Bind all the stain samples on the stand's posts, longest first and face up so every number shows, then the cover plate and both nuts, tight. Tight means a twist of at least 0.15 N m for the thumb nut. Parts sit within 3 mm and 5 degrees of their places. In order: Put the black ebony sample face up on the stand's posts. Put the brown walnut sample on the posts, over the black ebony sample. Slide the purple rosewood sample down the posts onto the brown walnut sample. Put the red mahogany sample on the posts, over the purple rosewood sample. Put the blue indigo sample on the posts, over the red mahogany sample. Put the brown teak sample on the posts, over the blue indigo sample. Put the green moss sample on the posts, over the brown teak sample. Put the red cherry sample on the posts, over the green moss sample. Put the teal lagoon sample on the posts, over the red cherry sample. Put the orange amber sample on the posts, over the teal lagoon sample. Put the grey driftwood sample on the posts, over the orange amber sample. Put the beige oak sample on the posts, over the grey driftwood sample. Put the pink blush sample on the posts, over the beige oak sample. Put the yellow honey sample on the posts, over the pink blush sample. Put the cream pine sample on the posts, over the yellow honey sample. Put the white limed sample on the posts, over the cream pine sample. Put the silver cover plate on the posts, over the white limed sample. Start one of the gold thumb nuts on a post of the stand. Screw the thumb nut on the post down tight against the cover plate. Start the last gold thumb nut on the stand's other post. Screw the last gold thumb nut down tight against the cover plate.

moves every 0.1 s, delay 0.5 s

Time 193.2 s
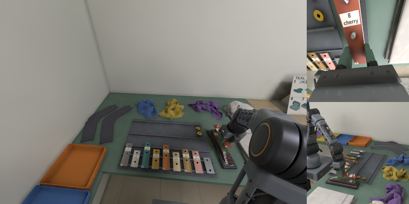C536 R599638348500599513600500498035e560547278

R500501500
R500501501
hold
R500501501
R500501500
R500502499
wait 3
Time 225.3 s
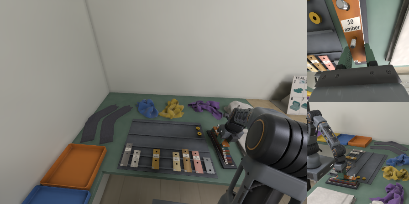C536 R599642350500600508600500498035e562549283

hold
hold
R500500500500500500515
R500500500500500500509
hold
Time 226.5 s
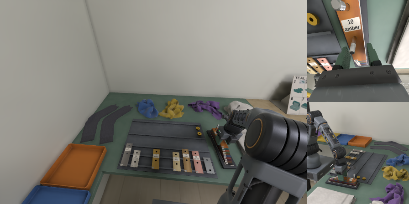C536 R599645350500600507600500498049e563549285

R493481499
R486479499
R474484499
R462490500
R453497499
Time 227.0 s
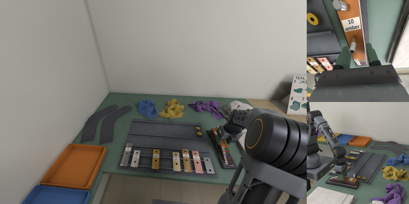C536 R599643350500600507600500498044e562549284

R451501497
R450503495
R451504494
R451503493501501500500
R451502493
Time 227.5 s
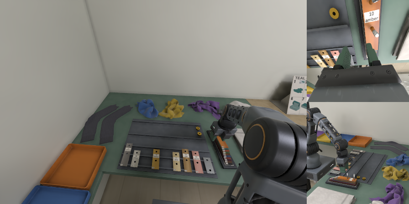C536 R586635349500600508600500498044e556546278

R449502492501501501500
R447503491
R448503491501501501500
R449504492
R451504492501501501500
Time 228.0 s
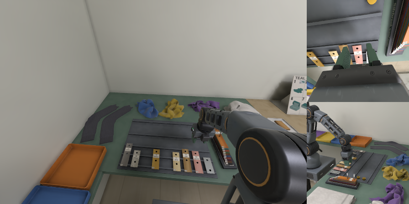C536 R560637347501600508600499497044e548544271

R452504491
R451504491501501501500
R449504492
R448504492500501500500
R448504491500501500500
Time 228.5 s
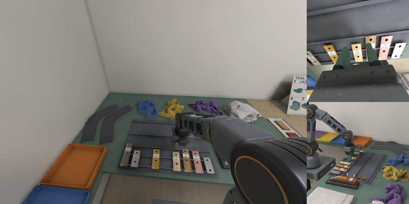C536 R533638342501600510600500495044e544543267

R448504491501501501500
R448503491501501501500
R447504492
R448505493500501501500
R451506494500501501500
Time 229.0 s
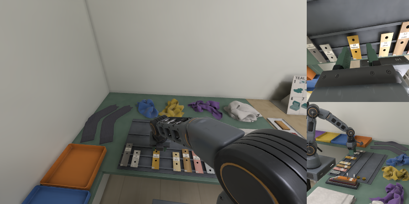C536 R506640337502599511600499494044e539543269

R456507494
R465510494
R474512495
R485513497
R493512499
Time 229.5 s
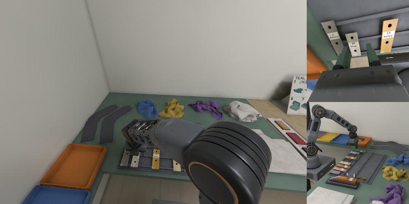C536 R479642333501599512600500492044e528546274

R498507500
hold
R500500500
hold
R500501500
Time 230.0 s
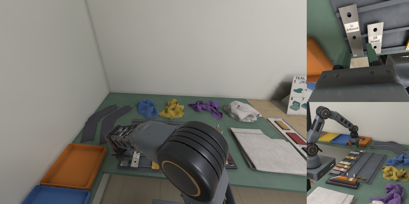C536 R465648330501599512600500491044e518551279

R499503500
R499505500
R499507499
R499509499501501500500
R499508499
R499506499500500500500
R500504499
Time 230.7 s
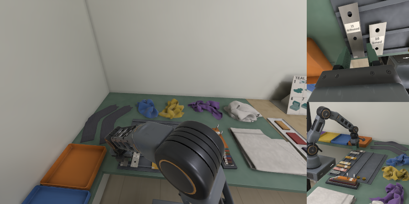C536 R464650330501599512600500492044e517551280

R500503500
hold
hold
R500500500500500500492
hold
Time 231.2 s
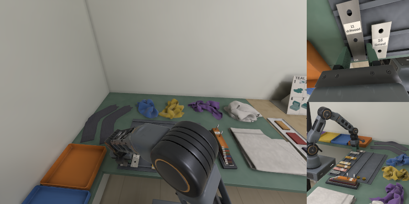C536 R464654330501599513600500491044e515553281

R500500500500500500492
R500500500500500500492
R500500500500500500492
hold
R500500500500500500492
hold
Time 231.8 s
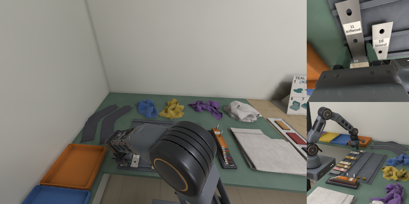C536 R464654330501599513600500491039e515553281

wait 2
R500494500
R501488501
R502480501
R505475502
R515474502
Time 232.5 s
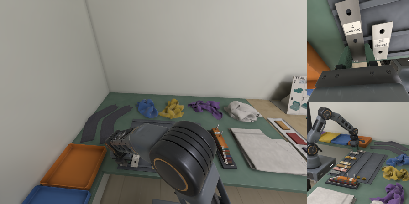C536 R464654330501599513600500491035e515553281

R526476504
R538481505
R547488506
R552492507500499499500
R552494508
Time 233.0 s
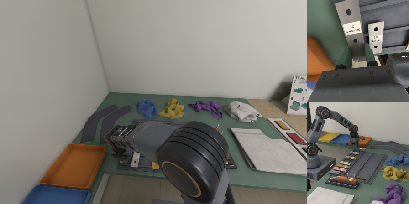C536 R465645331501599513600500491035e518551279

R553494508500499499500
R554494509500499500500
R552493509500499500500
R550493510500499499500
R551493510
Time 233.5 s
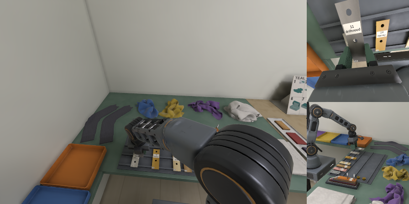C536 R488638334501599513600500492035e532545272

R553494510500499499500
R554494510
R554495510500499499500
R554494509500499499500
R555494508500499499500
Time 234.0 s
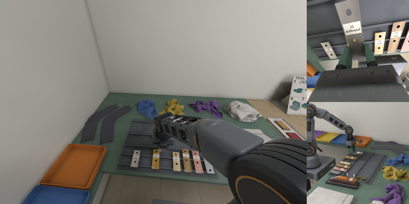C536 R515634338500599512600501494035e542542264

R554493508500499499500
R553493509500499499500
R553495509500499499500
R554497510
R554498510500499500500
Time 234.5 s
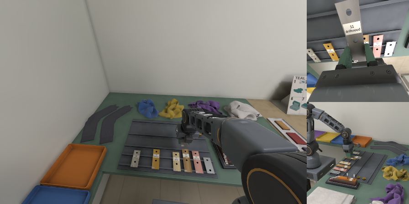C536 R543631343500599512600501496035e545542262

R554498509
R551500509
R545501508
R538502507
R531503505
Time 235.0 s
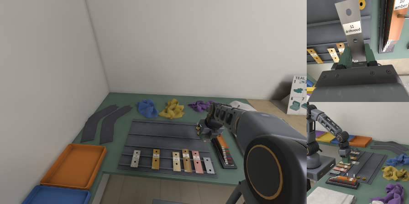C536 R572628347500599512600501498035e549543267

R520506503
R509508501
R503507501
R501505500
hold
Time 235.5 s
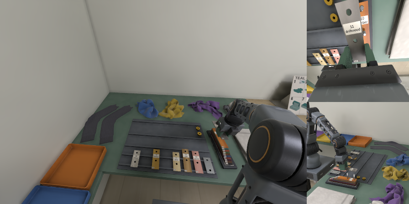C536 R595628351499599512600501498035e557545276

hold
hold
hold
hold
R500501500
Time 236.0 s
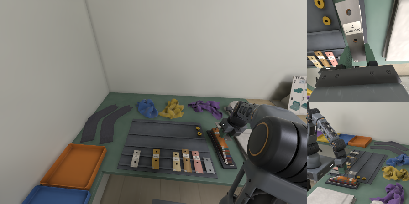C536 R599631351500599512600500498035e560547279

R500503499
R500504499
R500505499
R500506499
R501507499
R501507500
R500506500
R500506500
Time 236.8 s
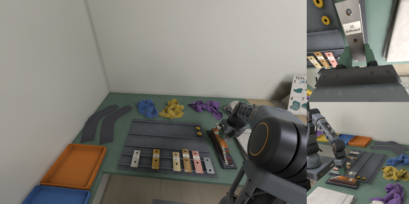C536 R599633351500599512600500498035e560547279

R500504500
R500503500
hold
hold
hold
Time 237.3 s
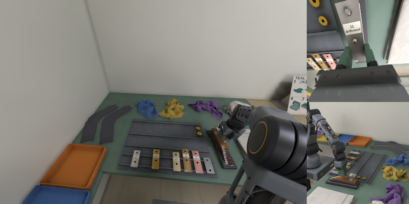C536 R599636351500599512600500498035e560547280

R500501500
hold
R499502500
R499501499
R500501499
hold
R500501500
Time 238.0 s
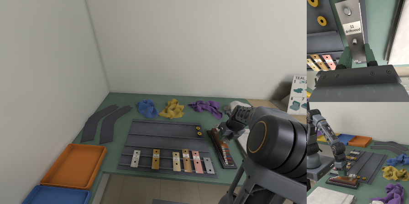C536 R599637351500599512600500498035e561548281

R500501501
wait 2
R499501500
R499500499
R500500499
R500500499
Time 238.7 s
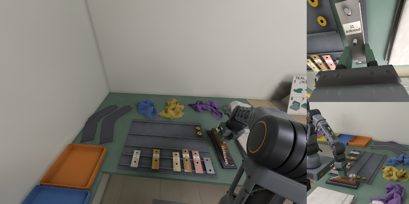C536 R599638351500599513600500498035e561548281

R500501500
hold
R500501500
hold
hold
R501501500
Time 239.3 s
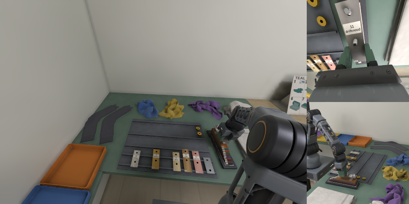C536 R599638351500599512600500498035e561548281

R501503500
R501506500
R500507500
R500507500
R499507500
R499506500
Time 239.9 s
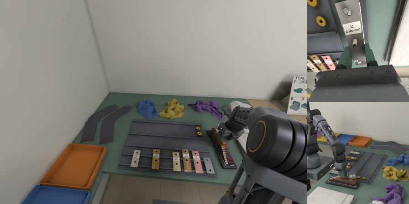C536 R599639351500599512600500498035e561548281

R499504500
R500502500
hold
hold
hold
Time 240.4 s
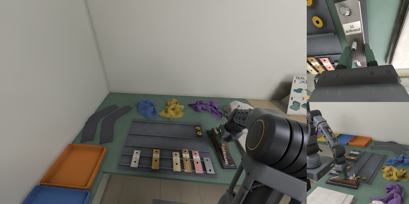C536 R599642351500599512600500498035e562549283

R500500500500500500514
R500500500500500500509
hold
hold
hold
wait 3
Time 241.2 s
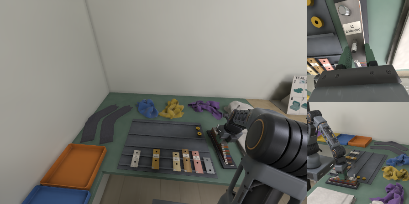C536 R599643351500599512600500498035e562549283

R500494499
R499488499
R495482499
R489481499
R477484499
R466490498
R460496493498501500500
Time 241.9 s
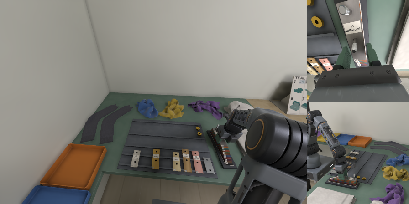C536 R599642351500599512600500498044e561548282

R458500487497501500500
R459504481497502500500
R461506476497502500500
R462509473496502501500
R461511472496502501500
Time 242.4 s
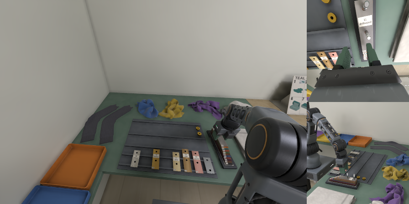C536 R590634350500599512600500498044e556546277

R462511473497502501500
R464510473497501501500
R466510475496501501500
R469510478497502501500
R475513483498501501500
